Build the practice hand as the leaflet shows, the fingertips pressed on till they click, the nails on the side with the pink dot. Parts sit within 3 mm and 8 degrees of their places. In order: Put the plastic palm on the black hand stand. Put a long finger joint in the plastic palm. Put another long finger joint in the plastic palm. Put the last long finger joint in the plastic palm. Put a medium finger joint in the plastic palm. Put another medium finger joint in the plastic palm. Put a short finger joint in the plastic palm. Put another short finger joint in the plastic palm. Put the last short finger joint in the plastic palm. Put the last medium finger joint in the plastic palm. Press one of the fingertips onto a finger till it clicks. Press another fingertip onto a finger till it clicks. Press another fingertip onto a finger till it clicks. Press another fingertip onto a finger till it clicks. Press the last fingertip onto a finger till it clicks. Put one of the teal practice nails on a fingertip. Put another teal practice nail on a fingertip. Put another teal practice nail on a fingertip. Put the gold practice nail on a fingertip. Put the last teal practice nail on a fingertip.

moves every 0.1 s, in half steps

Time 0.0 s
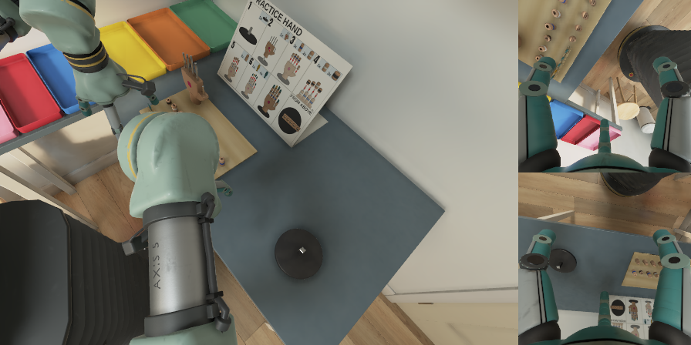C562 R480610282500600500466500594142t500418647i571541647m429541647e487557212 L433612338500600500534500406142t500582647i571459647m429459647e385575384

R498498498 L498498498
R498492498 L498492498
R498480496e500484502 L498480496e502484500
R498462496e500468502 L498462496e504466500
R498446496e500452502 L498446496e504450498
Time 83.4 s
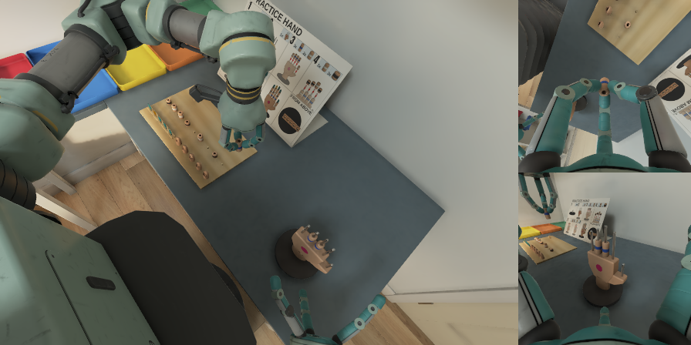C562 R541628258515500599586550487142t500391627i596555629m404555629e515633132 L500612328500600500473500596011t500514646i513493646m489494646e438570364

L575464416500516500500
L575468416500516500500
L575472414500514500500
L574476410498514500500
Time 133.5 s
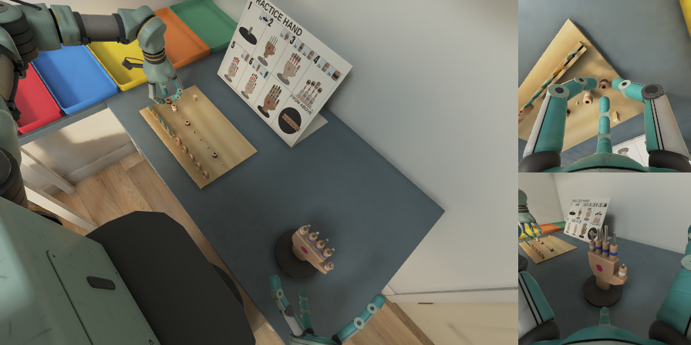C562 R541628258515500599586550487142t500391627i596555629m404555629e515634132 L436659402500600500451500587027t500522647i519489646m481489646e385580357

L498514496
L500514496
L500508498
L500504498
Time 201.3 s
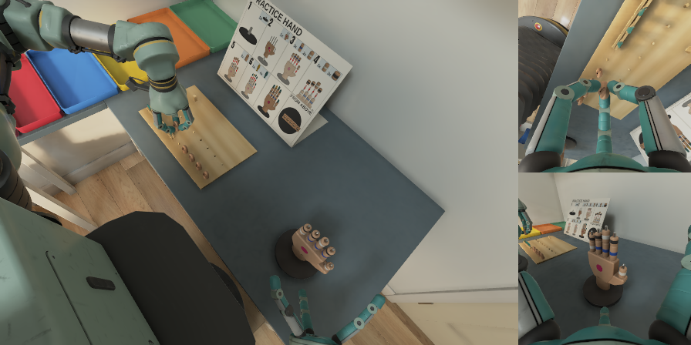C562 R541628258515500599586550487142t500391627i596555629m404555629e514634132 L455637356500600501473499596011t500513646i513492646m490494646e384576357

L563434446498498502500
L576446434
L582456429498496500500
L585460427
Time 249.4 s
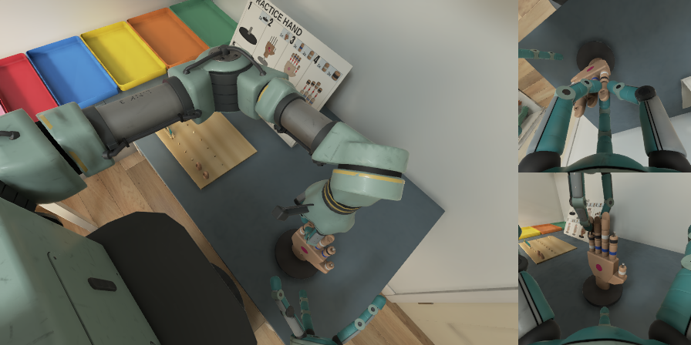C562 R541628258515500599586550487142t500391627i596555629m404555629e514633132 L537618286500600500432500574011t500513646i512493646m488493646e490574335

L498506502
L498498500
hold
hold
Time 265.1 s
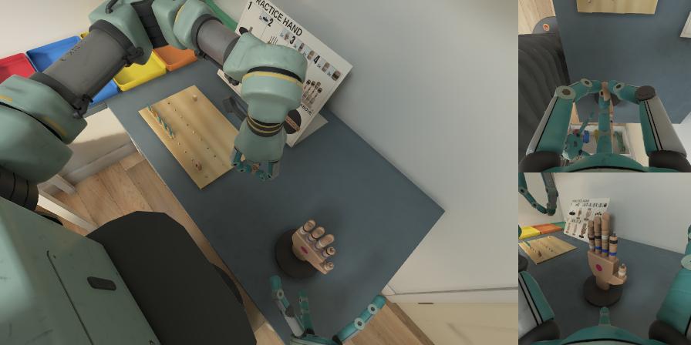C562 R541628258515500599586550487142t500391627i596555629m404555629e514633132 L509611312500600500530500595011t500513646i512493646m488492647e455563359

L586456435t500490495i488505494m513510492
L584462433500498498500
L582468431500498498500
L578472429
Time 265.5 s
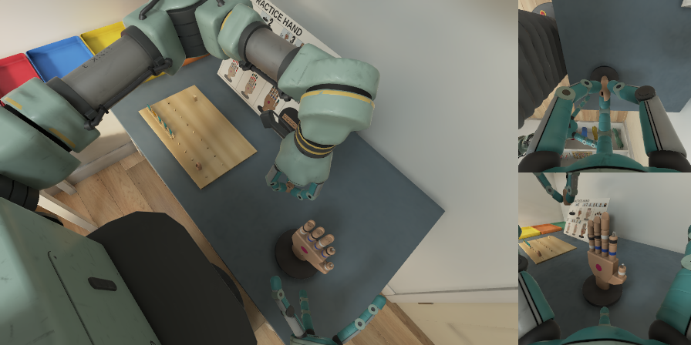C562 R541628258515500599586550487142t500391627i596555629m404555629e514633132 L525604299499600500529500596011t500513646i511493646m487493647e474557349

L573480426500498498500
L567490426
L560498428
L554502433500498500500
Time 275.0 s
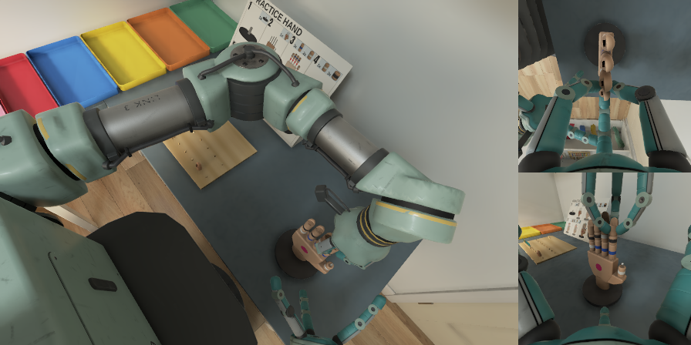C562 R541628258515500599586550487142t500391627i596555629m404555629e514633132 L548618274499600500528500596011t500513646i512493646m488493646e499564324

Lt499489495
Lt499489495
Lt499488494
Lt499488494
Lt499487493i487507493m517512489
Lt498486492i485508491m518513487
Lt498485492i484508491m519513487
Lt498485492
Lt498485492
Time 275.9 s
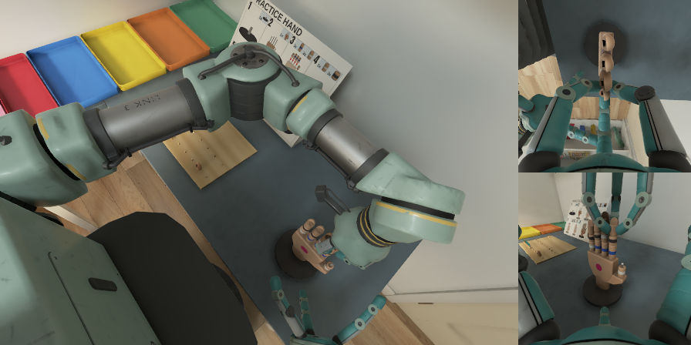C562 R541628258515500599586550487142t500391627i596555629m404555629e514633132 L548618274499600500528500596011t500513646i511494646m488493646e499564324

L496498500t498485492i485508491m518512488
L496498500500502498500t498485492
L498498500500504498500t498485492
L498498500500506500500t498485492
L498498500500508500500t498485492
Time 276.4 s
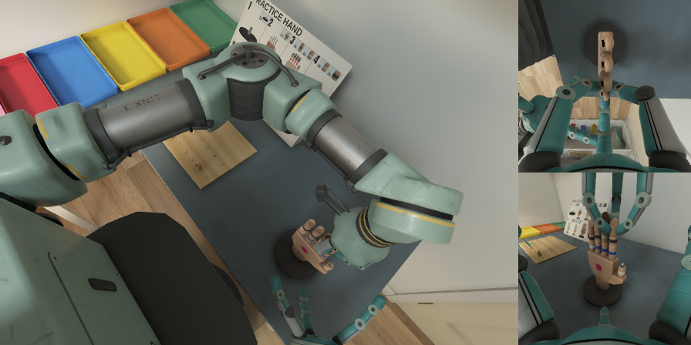C562 R541628258515500599586550487142t500391627i596555629m404555629e514633132 L548618274500600500530500595011t500513646i511493646m488493646e499564324

L498498500500508500500t498485492
L496498500500508500500t498485492
L496498500500508500500t498485492
L496496500500510500500t498485492
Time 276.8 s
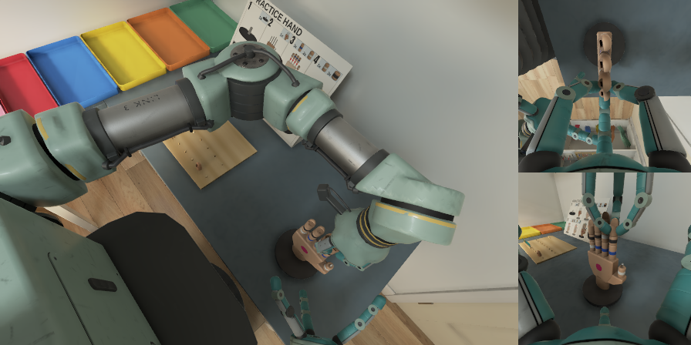C562 R541628258515500599586550487142t500391627i596555629m404555629e514633132 L548618274500600500535500594011t500513646i511493646m488493646e499563324

Lt498485492
L498498500498504500500t498485492
Lt498485492
Lt498485492
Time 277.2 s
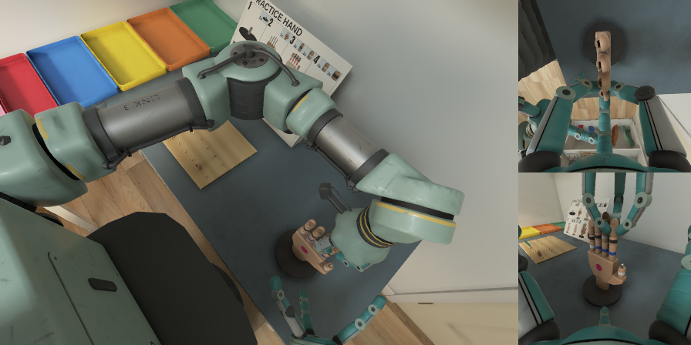C562 R541628258515500599586550487142t500391627i596555629m404555629e514633132 L548618274499600499538501592011t500513646i511493646m488493646e499563324

Lt498485492
Lt498485492
Lt498485492
Lt498485492
Lt498485492
Lt498485492
Lt498485492
L496496500500504500500t498485492
L496496500500508500500t498485492
L496496502500508498500t498485492
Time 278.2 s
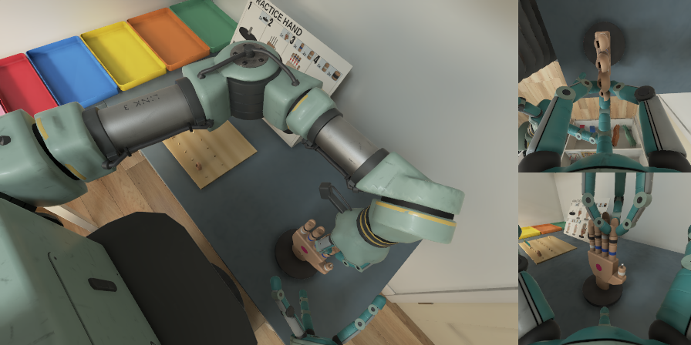C562 R541628258515500599586550487142t500391627i596555629m404555629e514633132 L548618274499600499540501592011t500513646i511493646m488493646e499563324

L496496502500508498500t498485492m519512488
Lt498485492i486509492
Lt498485492
Lt498485492
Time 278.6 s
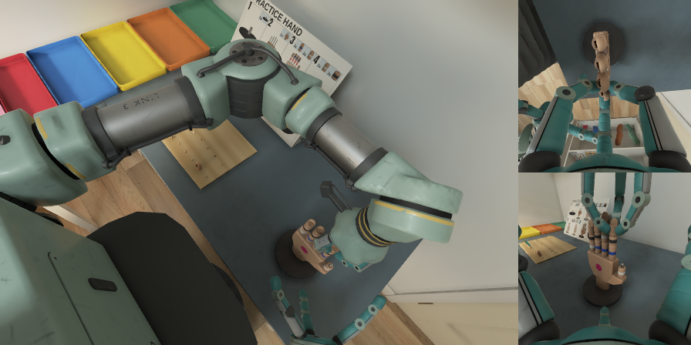C562 R541628258515500599586550487142t500391627i596555629m404555629e514633132 L548618274500600499543501590011t500513646i511493646m488493646e498563324

Lt498485492
Lt498485492
Lt498485492
Lt498485492
Lt499491495i491505495m512507493
Lt500498499i498501499m502501499
Lt500501500i501499500m499500500
Lt500502500i502499500m498499500
Lt500504500i503499500m498499500
Lt500504500i503498500m497498500
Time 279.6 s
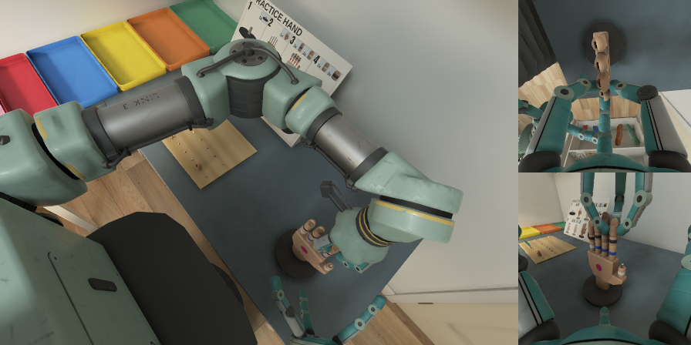C562 R541628258515500599586550487142t500391627i596555629m404555629e514633132 L548618274500600499543501590017t500516646i514492646m485491647e498563324

Li503499500
hold
hold
Lt500501500
Li501499501
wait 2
L498492500t500502500i502499500m499499500
L498486500500498500500
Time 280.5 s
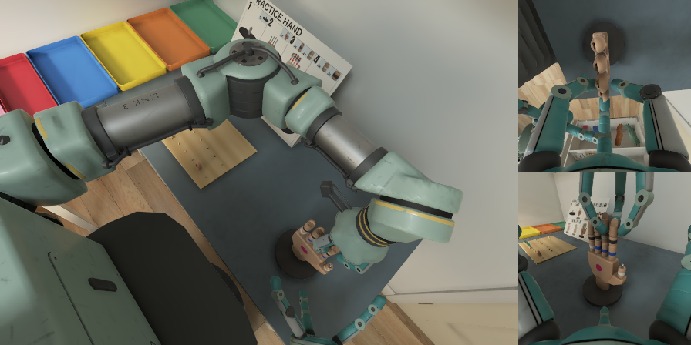C562 R541628258515500599586550487142t500391627i596555629m404555629e514633132 L548617274500600499543501590024t500520647i517490647m482490647e498563324

L498478502
L496470502502496500500
L496460500502496500500
L494454496502494500500
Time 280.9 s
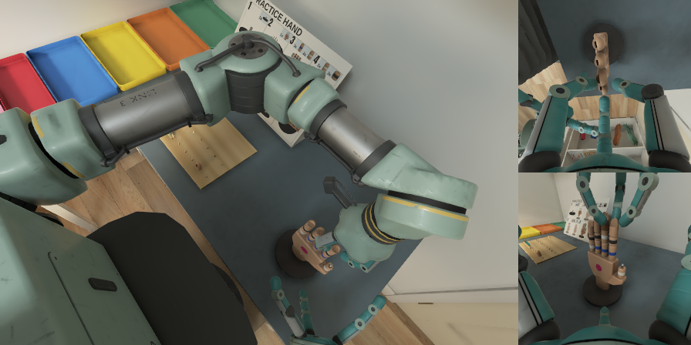C562 R541628258515500599586550487142t500391627i596555629m404555629e514633132 L548613274500600500541500591026t500521647i518489647m482489647e498559323

L496460498500486500500
L496472500500476500500
L496482500500470500500
L496488500500468500500
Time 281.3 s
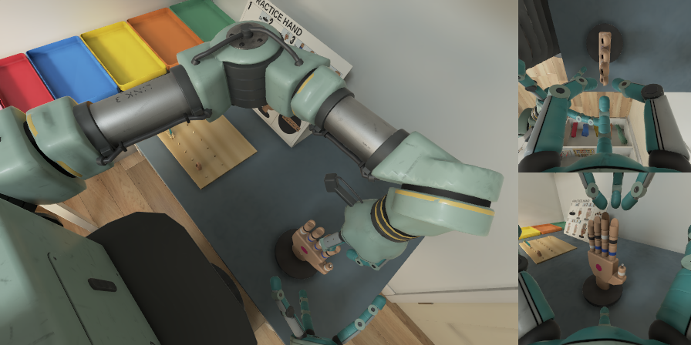C562 R541628258515500599586550487142t500391627i596555629m404555629e514633132 L548607274500600500529500596027t500521647i518489647m482489647e498556323

L496492500500472500500
L498496500500476500500
L496496500500484500500
L496496500500488500500
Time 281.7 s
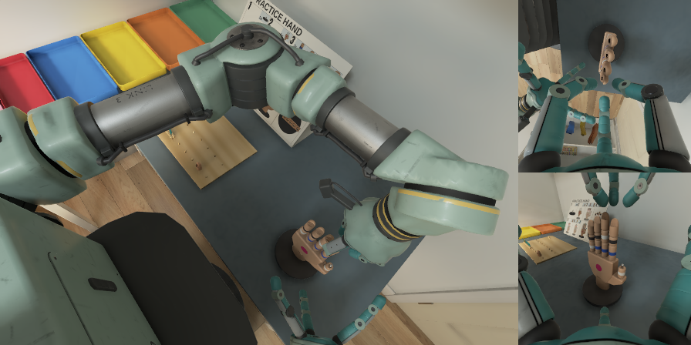C562 R541628258515500599586550487142t500391627i596555629m404555629e514633132 L548606274499600500514500599027t500521647i518489647m482489647e499556323

hold
hold
hold
L496498502500498498500
L496498502500496498500
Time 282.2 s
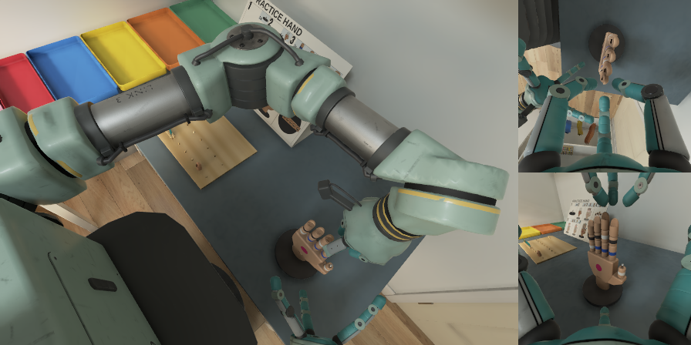C562 R541628258515500599586550487142t500391627i596555629m404555629e514633132 L548606274500600500511500599027t500521647i518489647m482489647e498556323

L494498506500490500500
L492498508500486500500
L489498509500480500500
L487498509500476500500
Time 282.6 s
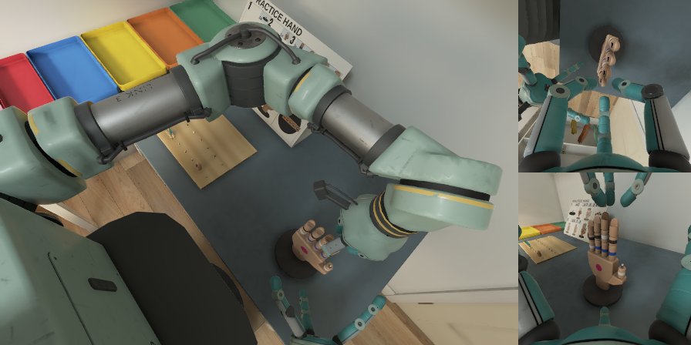C562 R541628258515500599586550487142t500391627i596555629m404555629e514633132 L547606275500600500502500600027t500521647i518489647m482489647e498557324

L485498513500470500500
L483500517500466500500
L481500521500464500500
L481498519500462500500e489522519
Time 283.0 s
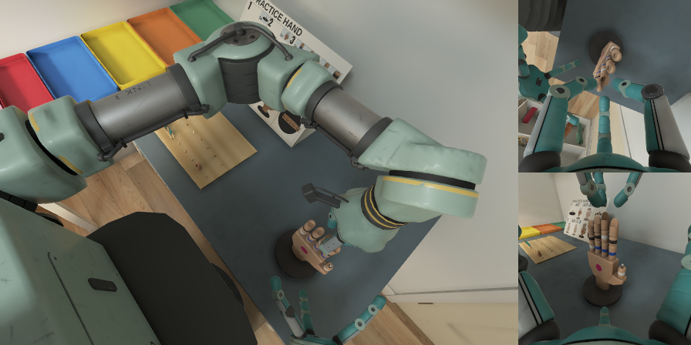C562 R541628258515500599586550487142t500391627i596555629m404555629e514633132 L544607278500600500481500598027t500521647i518489647m482489647e496559327

L481496519500460498500e489520517
L481496517500460498500
L481498517500462500500
L483496517498462500500
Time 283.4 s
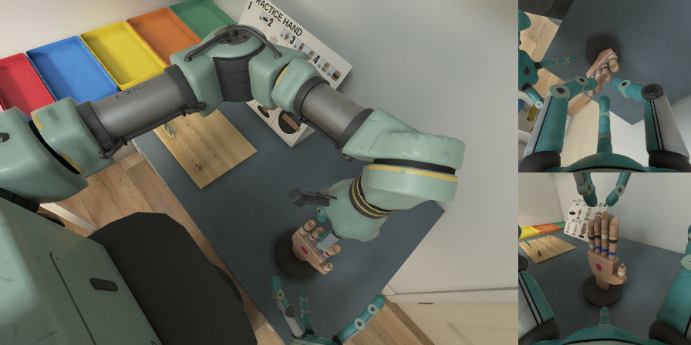C562 R541628258515500599586550487142t500391627i596555629m404555629e514634132 L541606281500600500456500590027t500521647i518489647m482489647e493562331

L481500519498462500500
L481502519500462500500
L483502517500464500500
L485504513500470500500
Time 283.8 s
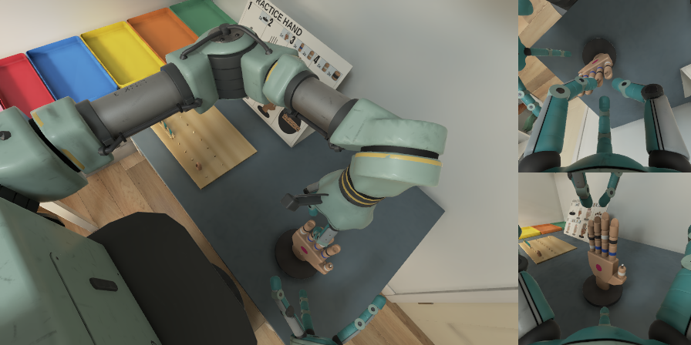C562 R541628258515500599586550487142t500391627i596555629m404555629e514634132 L538607285500600500436501577027t500521647i518489647m482489647e491564334

L489514511500480500500
L491524509500490500500
L494528508
L496526506
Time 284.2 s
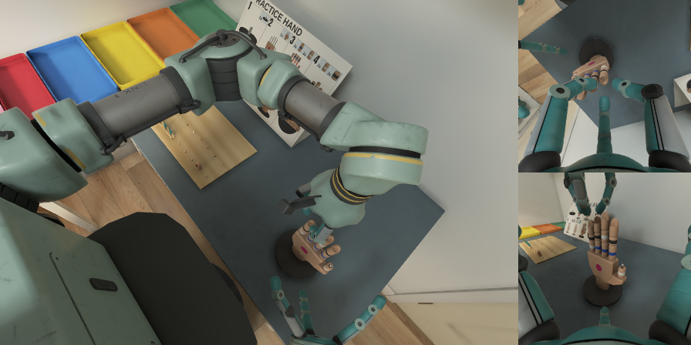C562 R541628258515500599586550487142t500391627i596555629m404555629e514634132 L537611286500600499429501570027t500521647i518489647m482489647e489568336

L498518502
L496512500
hold
hold
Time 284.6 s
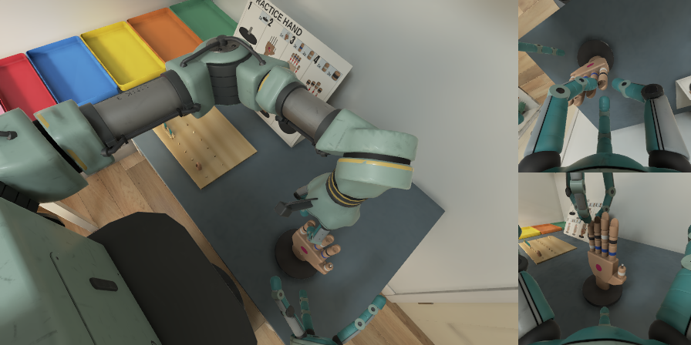C562 R541628258515500599586550487142t500391627i596555629m404555629e514634132 L537614287500600500429501570027t500521647i518489647m482489647e489570336

L498498500
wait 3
L496500498
L496504498
L496510496
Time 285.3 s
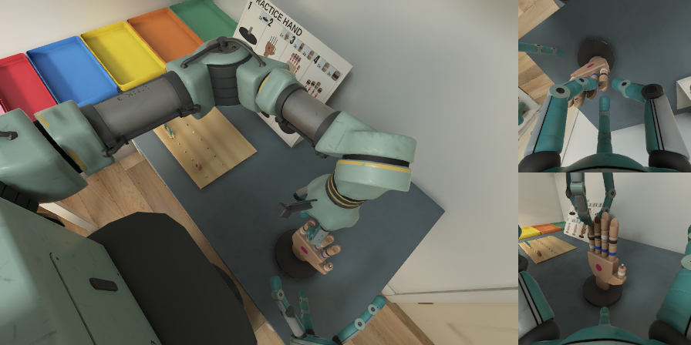C562 R541628258515500599586550487142t500391627i596555629m404555629e514634132 L537615286500600500429501570027t500521647i518489647m482489647e489571336

L496516496
L496520496
L496518498
L496514498
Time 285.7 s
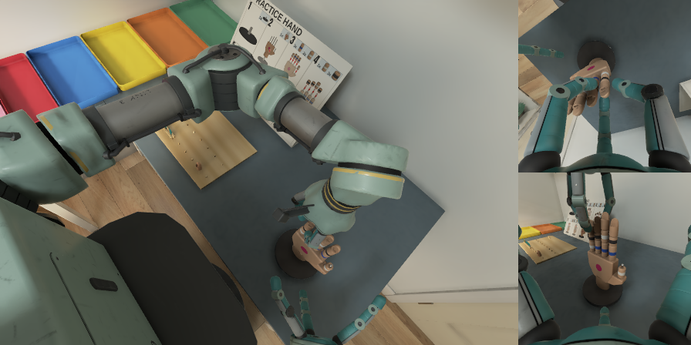C562 R541628258515500599586550487142t500391627i596555629m404555629e514634132 L537619286500600499429501570027t500521647i518489647m482489647e489574336

L496508500502500500500
hold
hold
hold
Lt500495500i495503500m505503500
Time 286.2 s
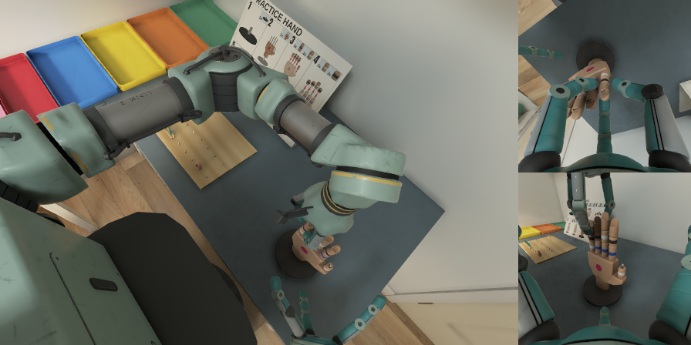C562 R541628258515500599586550487142t500391627i596555629m404555629e514634132 L537620286500600500429500570026t500521647i518489647m482489647e490574335

hold
Lt500495500
Lt500495500i495503500m505503500
Lt500495500i495503500m505503500
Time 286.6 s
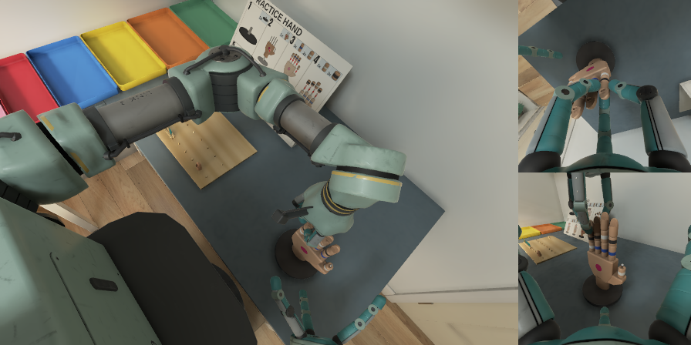C562 R541628258515500599586550487142t500391627i596555629m404555629e514634132 L537620286500600500429500570015t500515647i513492647m486492648e490574335

Lt500495500i495503500m501501499
Lt500497498i496502497m505503497
Lt500493496i491505494m511506494
Lt500491495i488507492m515509492
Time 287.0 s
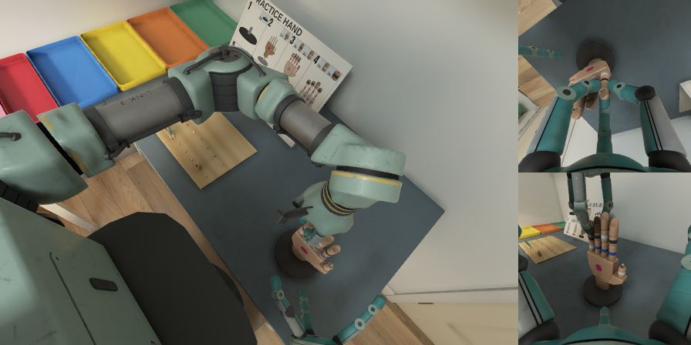C562 R541628258515500599586550487142t500391627i596555629m404555629e514634132 L537620286500600500429500570012t500514646i512493647m487492647e490574335

Lt500493496i490506494m512507493
Lm511506494
Li490505495
L496496500500502500500
L496496498500506500500
L496496498500510500500i489505494m511507494
L498496498500512500500t500492497
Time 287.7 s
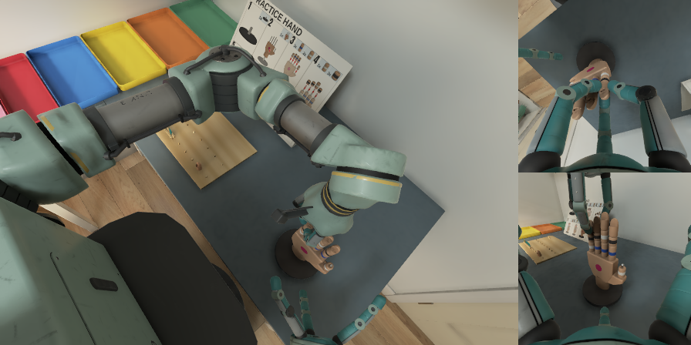C562 R541628258515500599586550487142t500391627i596555629m404555629e514634132 L537620285500600500431500573012t500514646i512493647m487493647e490574335

L498496500500512500500t500492496m512506493
L498496500500512500500i489506494
L498496502500512500500m513506493
L496496502500512498500t500492496i489507493
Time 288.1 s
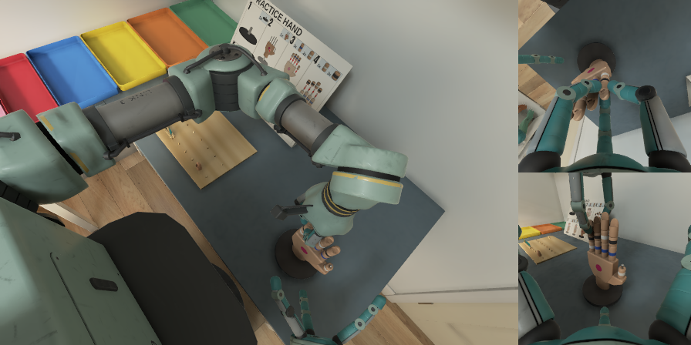C562 R541628258515500599586550487142t500391627i596555629m404555629e514634132 L537620285500600500437500578012t500514646i511493646m487493647e490573335

L496496502500510498500i488507493m514506493
Lt500491496
hold
Li488508493m515507492
hold
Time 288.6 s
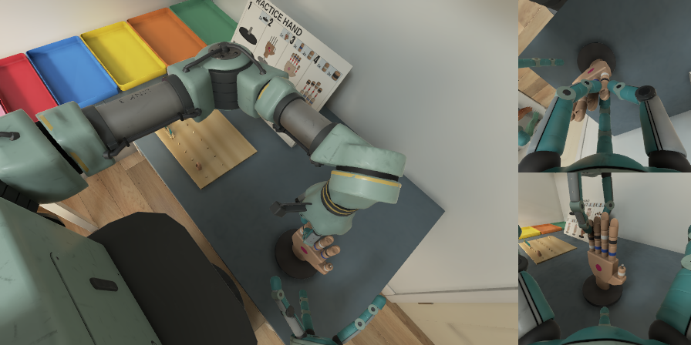C562 R541628258515500599586550487142t500391627i596555629m404555629e514634132 L537620285500600500441500581011t500513646i511493646m487493647e489573336

Lt500491495
Lm516507491
hold
Lt500495498i493504497m508504496
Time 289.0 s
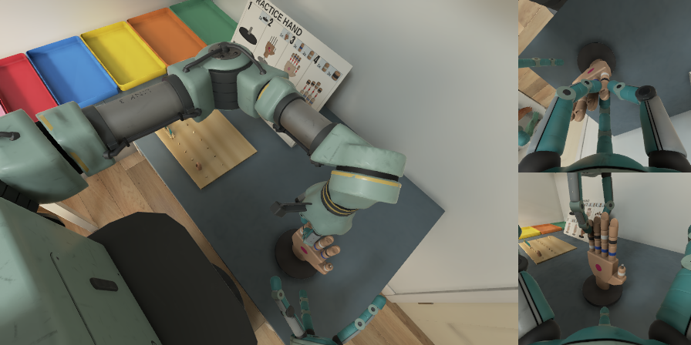C562 R541628258515500599586550487142t500391627i596555629m404555629e514634132 L537620285500600500441500581011t500513646i512493646m487493647e489573336

Lt500500501i499500500m500501500
Lt500502500i501499500m499499500
Lt500503500i502499500m498499500
Lt500504499i503498499m497498499
Li503498500
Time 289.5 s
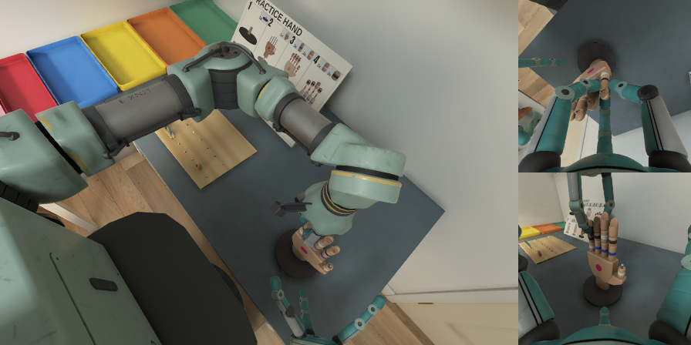C562 R541628258515500599586550487142t500391627i596555629m404555629e514634132 L537619286500600500441500581017t500517646i513492647m485492647e489573336

Li503499500
Li502499500m498499500
Lm499499500
Lt500501500i501499500
hold
Li501500500
hold
Lt500500501
L498494500t500509500i508495500m493495500
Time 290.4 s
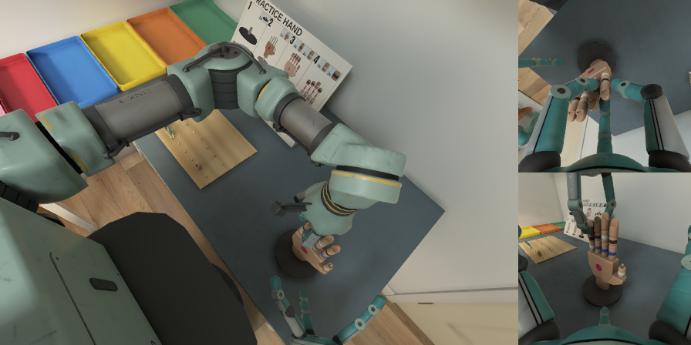C562 R541628258515500599586550487142t500391627i596555629m404555629e514634132 L537619285500600500441500581024t500520646i517490646m482490646e489573336

L498490500t500518500i515491500m485491500
L498484502498498500500t500520500i517490500m483490500
L498476502498496500500
L500468502500494500500i507496500
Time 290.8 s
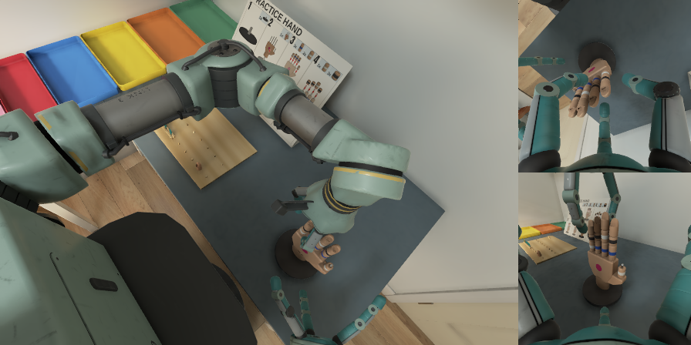C562 R541628258515500599586550487142t500391627i596555629m404555629e514634132 L537617286500600500440500580060t500539647i532481647m467481647e489571336

L500462500500494500500
L502460498500494500500
L500462496500494500500
L504474492500490500500
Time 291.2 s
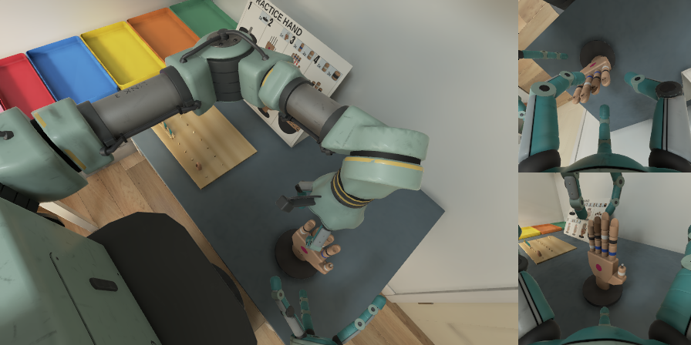C562 R541628258515500599586550487142t500391627i596555629m404555629e514634132 L538610285500600500437500577066t500541647i535480646m465479647e490566335

L507492486500486500500
L509512487500488500500
L507526490500492500500
L502530496
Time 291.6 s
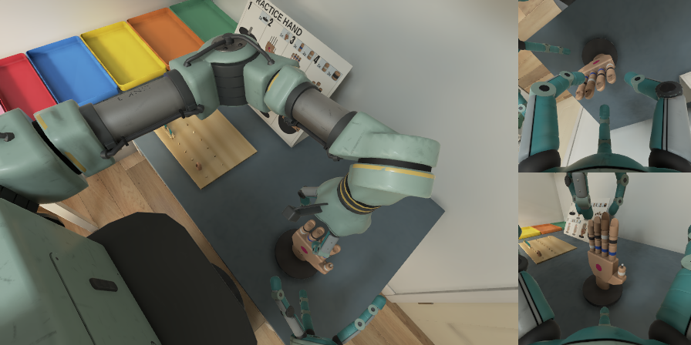C562 R541628258515500599586550487142t500391627i596555629m404555629e514634132 L540612283500600500431500573066t500541647i535480646m464479647e492568333

L498528500
L496520502
L494514502
L496508500
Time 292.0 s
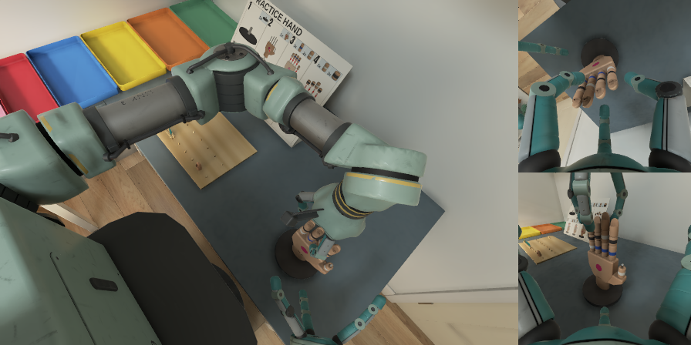C562 R541628258515500599586550487142t500391627i596555629m404555629e514634132 L540616283500600500431500572066t500541647i535480646m464479647e492571333

hold
hold
hold
Li496503500m504503500
Li497502501m503502501
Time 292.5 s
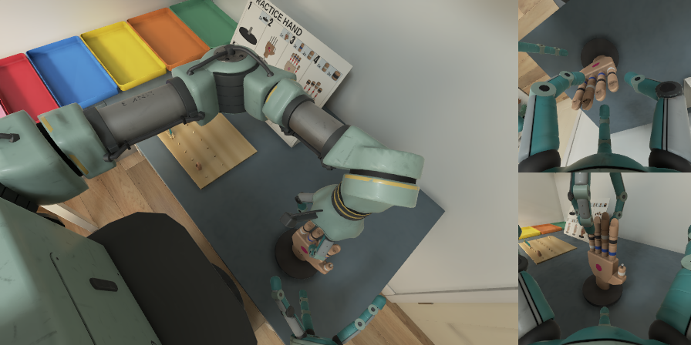C562 R541628258515500599586550487142t500391627i596555629m404555629e514634132 L540617283500600500431500572065t500541647i535480646m465480647e492572333

hold
Li497502501m503501501
Li497502501m503501501
Lm503502501
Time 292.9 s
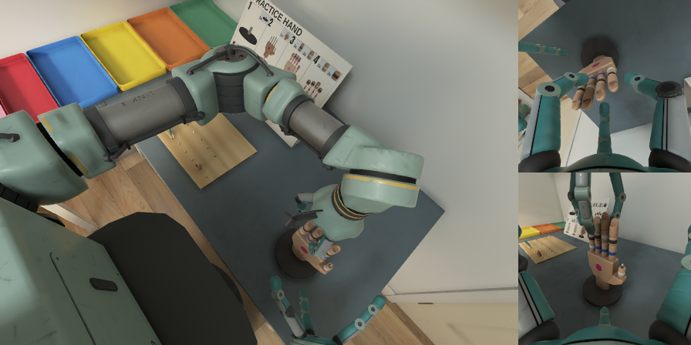C562 R541628258515500599586550487142t500391627i596555629m404555629e514634132 L540617283500600500431500572059t500541647i531483648m469482648e492572333

Li497502501m503502501
Li497502501m503502501
Li497502501m503502501
Li497502501m503502501
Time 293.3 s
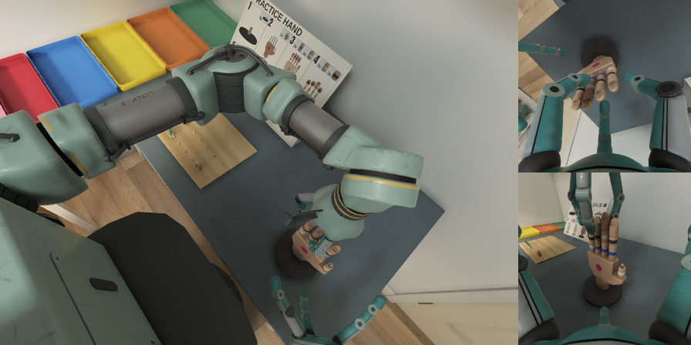C562 R541628258515500599586550487142t500391627i596555629m404555629e514634132 L540617283500600500431500572054t500541647i528484649m472484649e492572333

Li496502500m504502500
Li495502500m505503500
Li495503499m505503499
Li495503499m505503499
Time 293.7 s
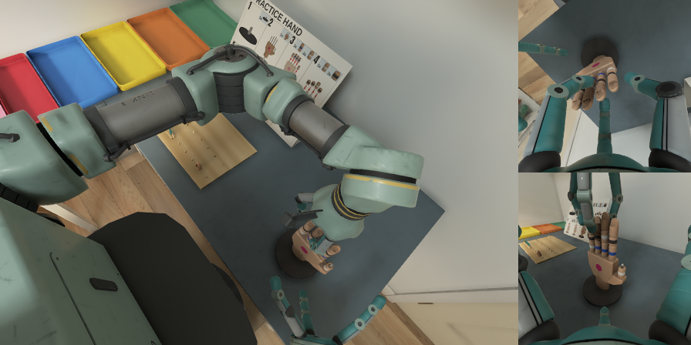C562 R541628258515500599586550487142t500391627i596555629m404555629e514634132 L540617283500600500431500572046t500541647i523487649m477487649e492572333

Li495503499m505503499
Li495503499m505503499
Li495502499m505503499
Li495502499m505503499
